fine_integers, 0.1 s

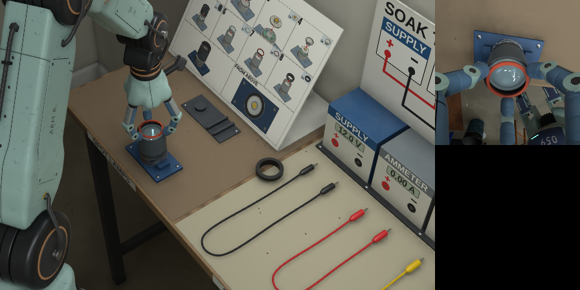R 413 -94 101, 0 0 -100, -92 -40 0, 49, tips 0 -32 146, 28 17 147, -28 16 146. Base. Camera -595 -373 1169, 67 9 -73, 14 -99 0
41276,-9385,10150,26303,-17168,-20,4879,0,-3236,14647,2780,1660,14654,-2824,1597,14645,0,0,0

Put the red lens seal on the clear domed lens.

41274,-9388,10083,26304,-17169,-15,4745,0,-3336,14647,2680,1660,14654,-2638,1532,14565,11,-3,0
